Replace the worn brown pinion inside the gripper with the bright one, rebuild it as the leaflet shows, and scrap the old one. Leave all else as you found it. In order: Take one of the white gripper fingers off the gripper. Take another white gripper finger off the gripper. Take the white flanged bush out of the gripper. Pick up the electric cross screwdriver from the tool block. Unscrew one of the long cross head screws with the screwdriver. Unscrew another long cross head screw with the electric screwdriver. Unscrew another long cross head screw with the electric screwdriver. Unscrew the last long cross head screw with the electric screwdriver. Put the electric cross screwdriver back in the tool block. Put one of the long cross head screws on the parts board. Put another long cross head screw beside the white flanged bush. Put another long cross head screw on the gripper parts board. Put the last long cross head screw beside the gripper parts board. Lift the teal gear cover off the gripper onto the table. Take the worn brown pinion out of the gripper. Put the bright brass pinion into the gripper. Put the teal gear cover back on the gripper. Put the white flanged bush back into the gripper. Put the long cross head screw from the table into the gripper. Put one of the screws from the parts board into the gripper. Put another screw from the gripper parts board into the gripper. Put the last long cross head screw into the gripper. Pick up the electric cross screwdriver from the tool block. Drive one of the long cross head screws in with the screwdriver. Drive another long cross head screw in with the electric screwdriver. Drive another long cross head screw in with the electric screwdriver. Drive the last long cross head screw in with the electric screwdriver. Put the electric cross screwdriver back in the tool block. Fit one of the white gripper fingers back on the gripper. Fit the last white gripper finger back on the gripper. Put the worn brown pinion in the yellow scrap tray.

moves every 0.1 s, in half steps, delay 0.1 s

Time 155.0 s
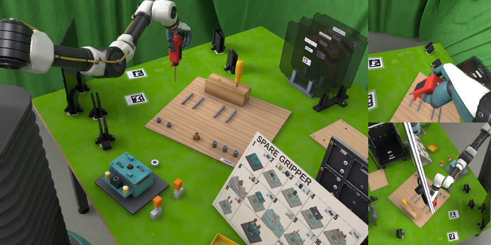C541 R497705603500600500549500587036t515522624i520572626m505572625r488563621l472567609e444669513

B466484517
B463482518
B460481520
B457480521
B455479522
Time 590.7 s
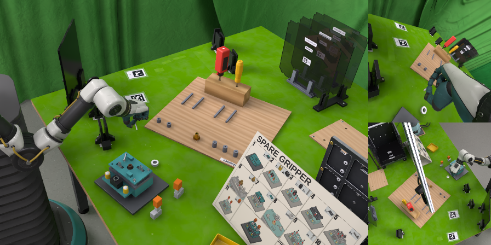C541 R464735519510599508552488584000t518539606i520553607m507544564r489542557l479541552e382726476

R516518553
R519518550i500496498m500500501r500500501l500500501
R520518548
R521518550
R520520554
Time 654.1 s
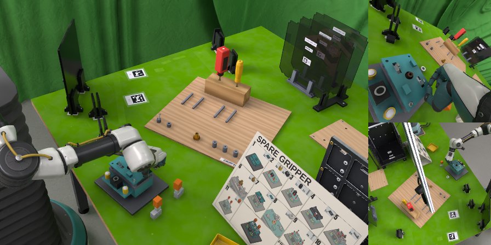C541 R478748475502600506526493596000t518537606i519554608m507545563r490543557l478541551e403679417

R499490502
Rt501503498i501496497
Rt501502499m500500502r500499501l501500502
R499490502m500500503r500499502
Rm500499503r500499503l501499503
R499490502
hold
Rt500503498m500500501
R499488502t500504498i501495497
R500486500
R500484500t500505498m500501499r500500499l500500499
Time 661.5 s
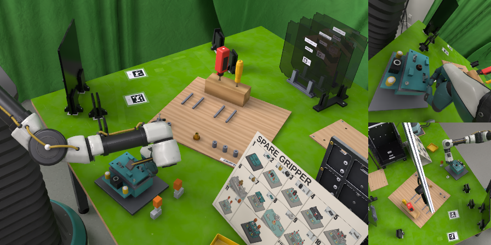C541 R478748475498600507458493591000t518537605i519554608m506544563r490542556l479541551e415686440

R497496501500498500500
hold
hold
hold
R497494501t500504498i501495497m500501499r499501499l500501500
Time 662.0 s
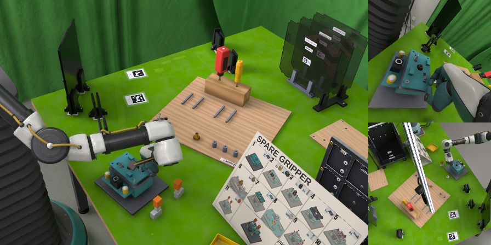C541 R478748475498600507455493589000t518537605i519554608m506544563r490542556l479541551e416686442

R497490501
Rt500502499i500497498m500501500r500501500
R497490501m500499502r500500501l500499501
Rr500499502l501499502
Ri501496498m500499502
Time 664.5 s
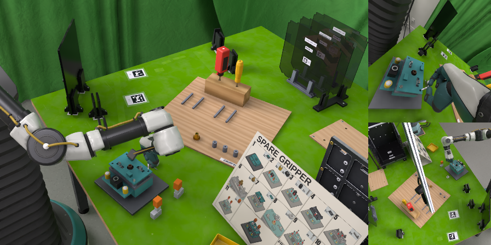C541 R478738475498600507455493589000t517536606i519554608m506544566r490542558l479541553e416683436

R503492526499514502500
R508490538499524502500
R514492545500528500500
R513498551502528501500
R509504558502528501500
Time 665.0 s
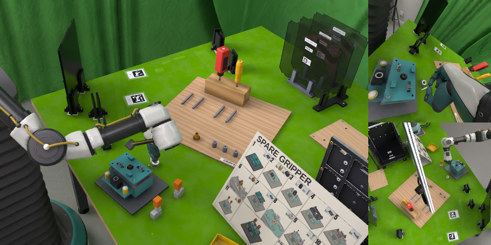C541 R480737483498600507471493595000t517536606i519554608m506544566r490542558l479541553e416684437

R508506562499528502500
R507508563499526502500
R508508564500526500500
R508508564500526500500
R507508563500528500500
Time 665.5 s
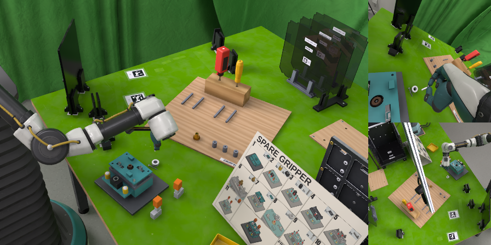C541 R483739499498600507494493600000t517536606i519554608m506544566r490542558l479541553e414690445

R508508562500528500500
R507508563500526500500
R508508564500526500500
R508508564500526500500
R509510563500524500500
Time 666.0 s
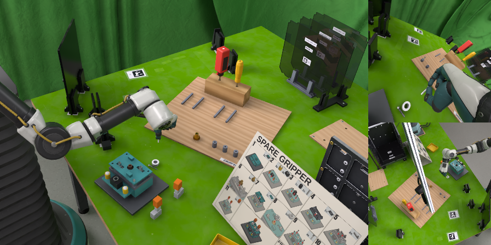C541 R486743515498600508518493598000t518536606i519553608m506544566r490542558l479541553e411697457

R512510562500522500500
R513512560500520500500
R512510562500520500500
R510510561500520500500
R509510563500520500500
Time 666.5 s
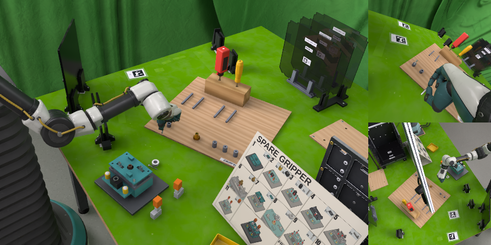C541 R489746531498600508536493593000t518536606i519553608m506544566r490542558l479541553e410700473

R509510563500518500500
R509510563500518500500
R512510562500520500500i501496498r500500501
R512518557500518500500
R508524551498516499500
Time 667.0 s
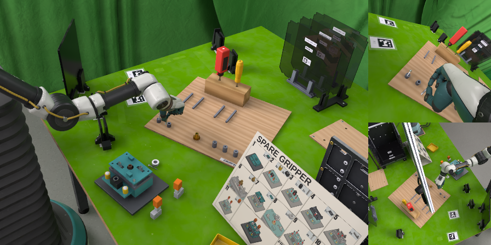C541 R492750547498600509552493585000t518536606i519553608m506544566r490542559l479541553e409697489

R506526538498510499500
R503518526501506498500
R501510512
hold
hold
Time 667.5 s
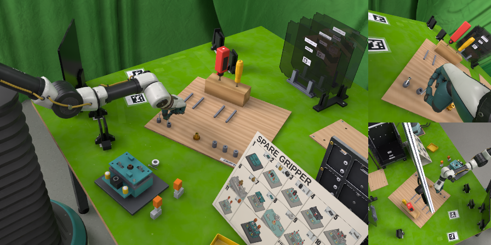C541 R494756554499600509557493582000t518536606i519553608m506544566r490542559l479541553e411692498

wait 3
R496496500
hold
hold
R496496500
hold
hold
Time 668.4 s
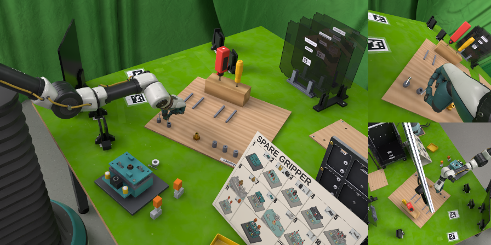C541 R494756554499600509557493582000t518536606i519553608m506544566r490542559l479541553e410693498

R497496501504502497500t500503499i500497498m500500501l500500501
R495496502510502494500
R494496499517500488500i500498498l500499501
R494494499521500484500m500500501
R494494499522502482500t500502499r500499501
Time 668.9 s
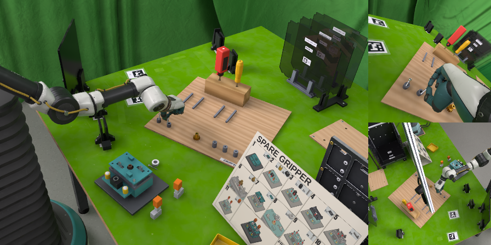C541 R493756555505598517557483580000t518536606i519553608m506544566r490542559l478541554e408696495

R495494502524502483500m500500501
R496494503520500487500
R497496501513500491500m500500501l500500501
R497496501
hold
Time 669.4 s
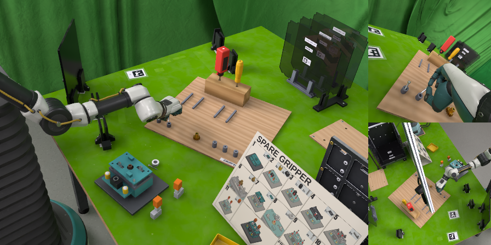C541 R493755555516593532555465576000t518536606i519553607m506544567r490541560l478540554e403702489

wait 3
R496498498
R495498496
R495500493
R495502496
R496504498
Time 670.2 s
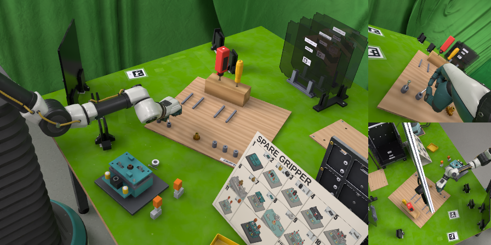C541 R493755555516593532555464576000t518536606i519553607m506544568r490541560l478540555e403702488

R498506499
R497508501
R497508501
R497506501
R497496501
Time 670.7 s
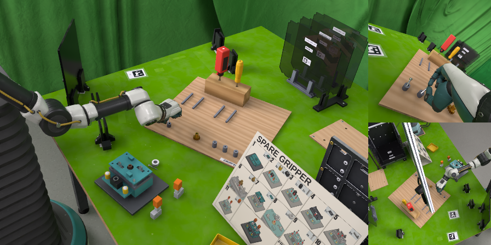C541 R493758554516593533555464576000t518536606i519553607m506544568r490541560l478540555e403702488

R496494500
Ri500498500l501500500
hold
hold
hold
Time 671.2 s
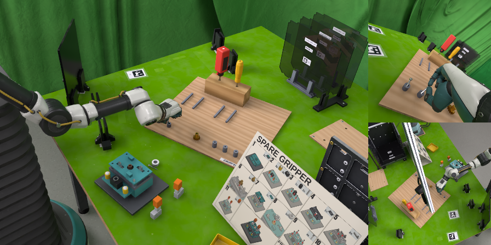C541 R493758555516593532555464576000t517536606i519553608m506544568r490541560l479540555e403702488

hold
R498496499
R500494500
R502494501
R501496503
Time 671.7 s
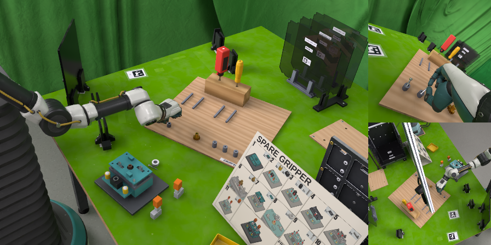C541 R493757554516593532555464576000t517536606i519553608m506544568r490541560l479540555e403702488

R499500502
R498502504
hold
R497496501
hold
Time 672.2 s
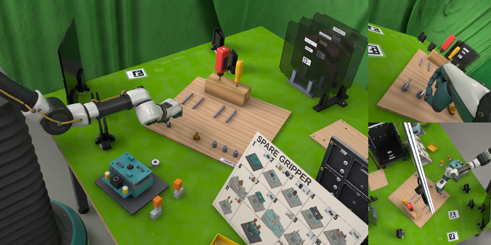C541 R494758555516593532555464576000t517536606i519553608m506544568r490541560l479540555e404701489

hold
hold
hold
hold
R497494501
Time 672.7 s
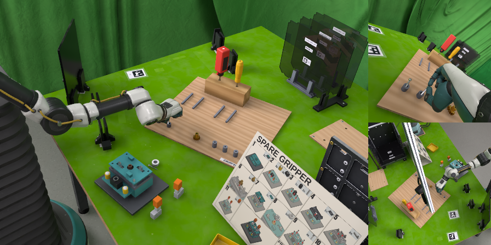C541 R494758555516593532555464576000t517536606i519553608m506544568r490541560l479540555e404701489

R497490501
hold
R498492504
R499494506
R502494505
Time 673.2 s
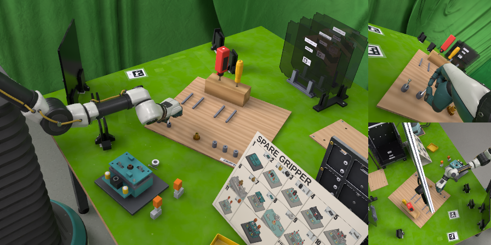C541 R494757555516593532555465576000t517536606i519553608m506544568r490541560l479540555e404701489

R501496503
hold
hold
hold
R497498501
R497502501
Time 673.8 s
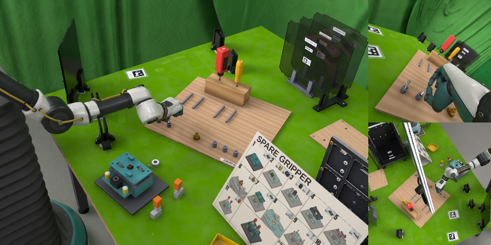C541 R494757556516593532555464576000t517536606i519553608m506544568r490541560l479540555e404701489

R497504501
R497504501
R497502501
R497502501
R496502498
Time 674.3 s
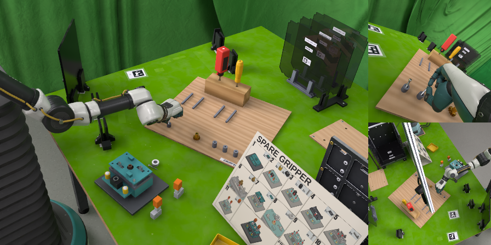C541 R494759556516593532555464576000t517536606i519553608m506544568r490541560l479540555e405700490

R496504498
R496504498
R496502498
R496504498
R496506498
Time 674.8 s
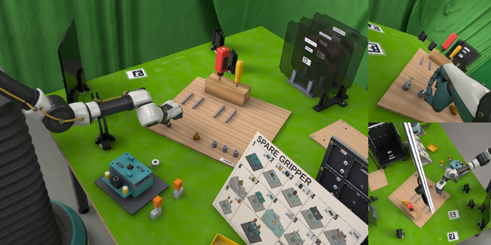C541 R494760556516593532555464576000t517536606i519553608m506544568r490541560l479540555e405700490

hold
R498498499
hold
hold
hold
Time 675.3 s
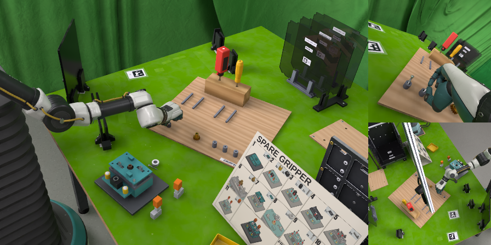C541 R494762555516593532555464576000t517536606i519553608m506544568r490541560l479540555e406700490

hold
Rt500499500i500499500
Rt500498500i500502500
Rt500495501i499505500
Rt499491500i498514499m500500502r500500501l500500501
Rt499490501i498516500r500499503l500499502
Rt500492501m500500502l500499503
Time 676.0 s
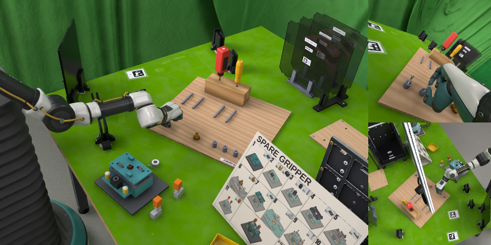C541 R494762555516593532555464576005t517531606i518559608m506544568r490541560l479540555e406700490

Rt500496500i499505500m500500504r500499503
Rm500500504r500500502l500500502
Rr500500502l500500502
Rr500500502
Rm500500501
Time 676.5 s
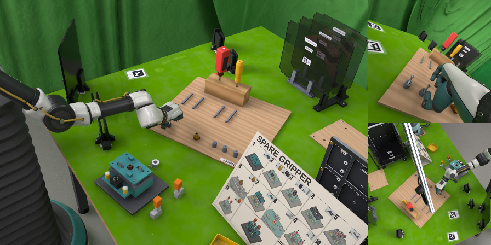C541 R494762555516593532555464576019t517524606i517571608m506544574r490540566l478539559e406700490

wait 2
R497490501
R497484501
R496478500
R496476500
R496474500
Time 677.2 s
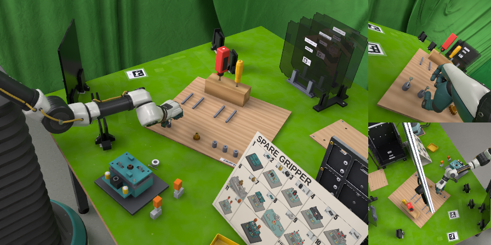C541 R494759555516593532555464576019t517524606i517571608m506544574r490540566l479539559e405701490

R496472500
R496474500
R498480499
R498488499
hold
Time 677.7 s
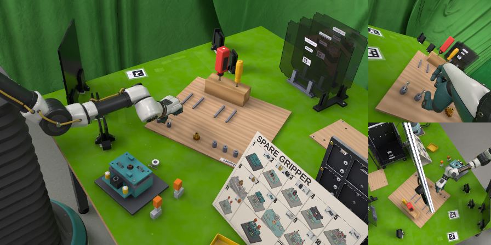C541 R494754555516593532555464576019t517524606i517571608m506544574r490540566l479539559e403702488

R497496501
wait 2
R492488485498496499500t501505500i501495500
R485480463496492500500
R478470440493486501500i500495500
R475462428493484501500t500502500i500495500
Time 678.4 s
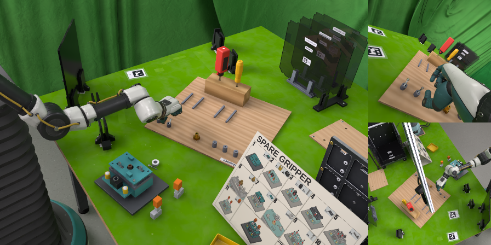C541 R492752550515594531552466578012t518528606i518566608m506544574r490540566l479539559e402703484

R475458423493482501500
R476460421490480502500t500501500
R475460423490480502500t500502500
R475460423490480502500t499500500
R474460422490482502500t500501499i501497499m500500498r500501498l500500499
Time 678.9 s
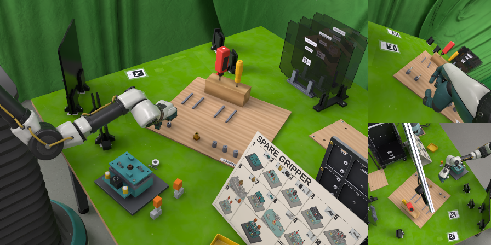C541 R486743530510596525539473588008t518530606i518562608m506544574r490540566l479539559e402704464

R473460424490482502500t500502500i500499500m499500500r500501500l501500500
R472468421492482503500t500502499i500498499m500500499r500500499l500500499
R470480421492482503500t500500501i500501500m500500501r500500501l500500501
R471494419492486503500t500500501
R471502419495486502500t500500501r500500501
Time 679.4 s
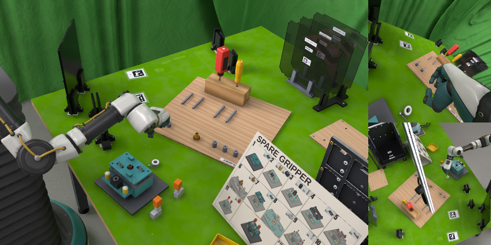C541 R480736510506598518525481595006t517532606i518561607m506543574r490540565l479539559e404697441

R471506419495488502500
R473508415493488501500
R473508415493488501500
R474506416495488502500
R474506418495488502500
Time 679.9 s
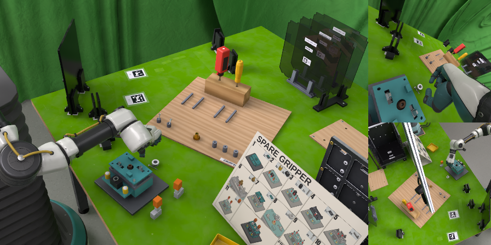C541 R474738490503599514516486598006t517532607i518562607m506544574r490540566l479539560e404680419

R475506419493488501500
R476512421495488502500
R481520426495492502500
R486524442
R492524462499498502500
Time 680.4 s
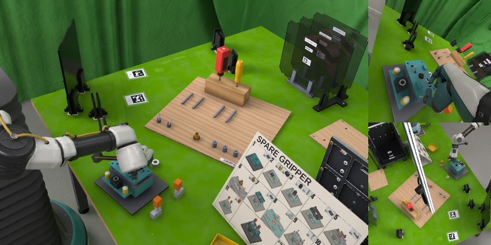C541 R468743467502600509506491599006t517532607i518562607m506544574r490540566l479539560e406658408

R495514482
hold
hold
hold
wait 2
R498498504
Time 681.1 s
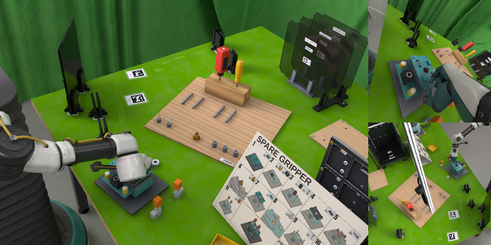C541 R467746464501600509505491599006t517532607i518562607m506544574r490540566l479539560e406659408

hold
hold
hold
R500496500498506499500
R500498500498512499500
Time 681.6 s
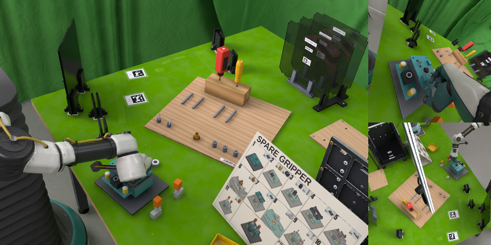C541 R467746464501600509506491599006t517532607i518562607m506544574r490540566l479539560e406660408

R498500499500516500500
R498500499500520500500
R500500500497524501500
R497500501497524501500
R497500501498524499500
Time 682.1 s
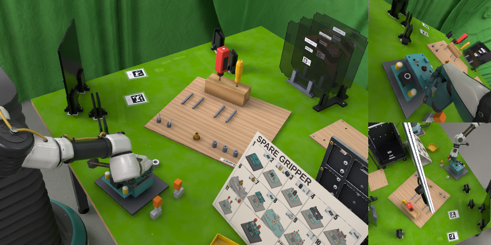C541 R468747463502600508523492597006t517532607i518562607m506544574r490540566l479539560e407653406

R500500500498522499500
R499502502500516500500
R499502502500508500500
R499504502500504500500
R499504502
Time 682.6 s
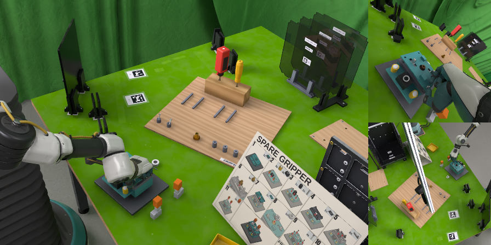C541 R468748463503600507536493593006t517532607i518562607m506544574r490540566l479539560e408648406

R499504502
R499502502
hold
hold
Rt500505500i500496500
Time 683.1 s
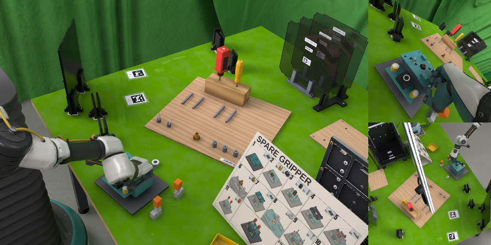C541 R468749463503600507536493593005t517532606i518562607m506544574r490540566l479539560e406652405

R496498503
Ri500496500
R496496503t500497500i500495500
hold
Ri500498500
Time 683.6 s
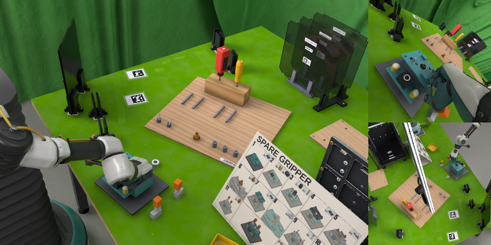C541 R468749463503600507536492593001t517534606i518556608m506544574r490540566l479539560e406651406

Rt501503499i501498498r500500499l500500499
R497498501t501507498i501495497m500500497r500500497l501500497
Rt501509496i501493495
Rm500500497r500500497l501501497
Rt501508497i502492497m500500497r500500497l501500497
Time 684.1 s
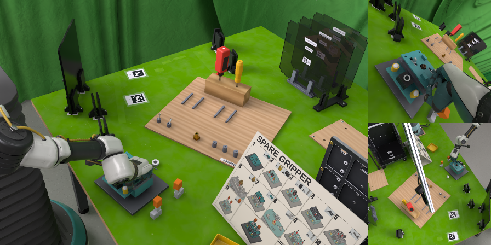C541 R468749463503600507536492593000t518536605i519555607m506544571r490540563l479539557e406651406

Rm500500497
Rm500500497r500500497l500500498
Ri500493496m500500497l500500498
R499498502498496499500t501505498i499495497m500500497r500501497l500500498
R498498504498488499500t501502499i499498499m500500497r500501497l500501498
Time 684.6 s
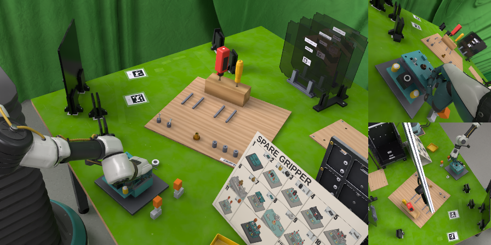C541 R467749463503600507536493593000t518536605i520553607m506544567r490540559l479540554e406651406

R500496504500482500500i499499499m500501498r500501498
R500496504502478501500r500501499
R499496502500476500500t500504499i500498499m500501499r500502499l500501499
R499494502500476500500t500504498
R498494504500478500500t500505498i501497499m500500499
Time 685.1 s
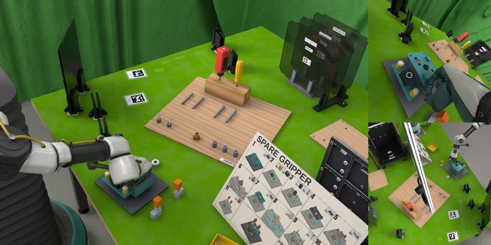C541 R467749463502600507519493598000t518536606i519554607m506545564r490542557l479541551e405657406

R498494504500482500500t500503498
R498494504500486500500t500504498m500500499
R500492504i500496498r499500499
Ri500496497
R500490504t500503499i500497498m500500501r499500500
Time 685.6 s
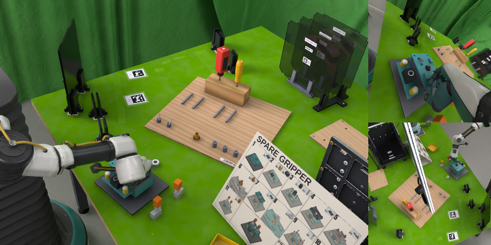C541 R467748463501600508507492599000t518536605i519553608m507545563r490543556l478541551e404662408

Rm500500502r500500502l500500501
Rm500499503r500499502l500499502
hold
Ri501496498r500500501
R500496500t500502500i501497499r500500501
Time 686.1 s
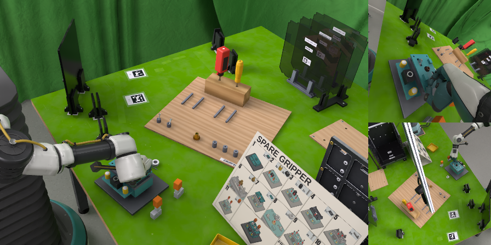C541 R467747464501600508507492599000t518537605i519553608m507544566r490542558l478540553e405662408

Rm500500501l501500501
hold
R499496502i500498498m500500501r500500501
R501494503m500500501l500500501
R502490501
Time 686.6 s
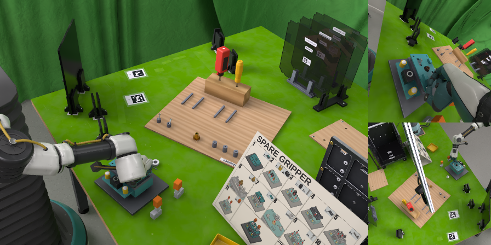C541 R467747464501600508507492599000t518536606i519553608m507544567r490542559l479540554e405661408

R502488501m500500501
R502484501
R501482503
R501480503
R497482501
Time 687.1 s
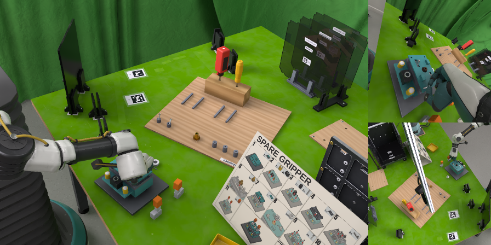C541 R468744464501600508507492599000t518537606i519554608m507544568r490542560l478540554e406658408

R497480501
R496478503
R496478503
R499480502
R500482500
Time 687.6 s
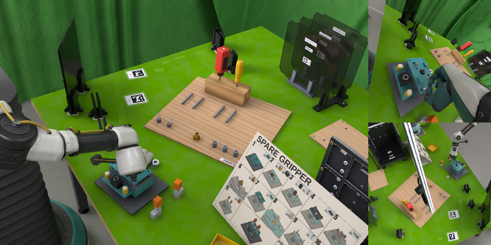C541 R468740464501600507507492599000t518537606i519554608m507544568r490542560l478540554e409649407

R498486499
R496490500
hold
hold
hold
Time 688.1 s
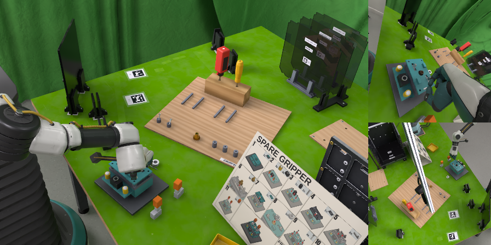C541 R468738464501600508507492599000t518537606i519554608m507544568r490542560l478540554e412644408

hold
hold
R496496498
hold
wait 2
R508486515500506500500
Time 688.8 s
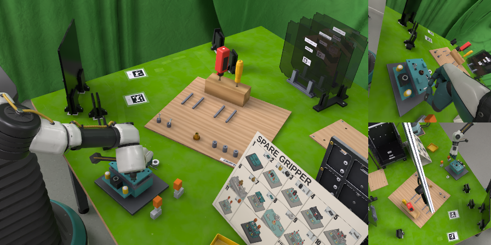C541 R468738463501600508507492599000t518537606i519554608m507544568r490542560l478540554e412643408

R519476529499514502500
R531464542499520502500
R540460551499526502500
R546460556501530503500
R550462558501532503500t500501500m500500501r500499501l501500501
